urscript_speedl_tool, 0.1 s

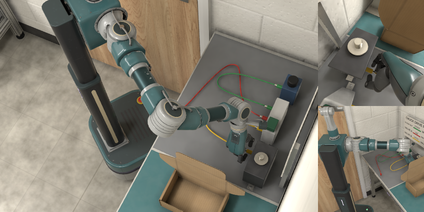R 160 1796 692, 40 91 8, -46 28 -84, 14, tips 17 26 106, 17 68 107, 7 43 74, -10 40 63, -22 39 59. Base. Camera 1845, -9 89 45, 99 10 0

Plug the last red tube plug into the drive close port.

speedl(in_tool([-0.059, -0.029, -0.090, -0.27, 0.18, 0.55]), a=5)
rq_move(217)
set_thumb([0.000, 0.000, 0.000])
set_index([0.000, 0.000, 0.000])
set_middle([0.000, 0.000, 0.000])
set_ring([0.000, 0.000, 0.000])
set_little([0.000, 0.000, 0.000])
set_base([0.000, 0.000, 0.00])
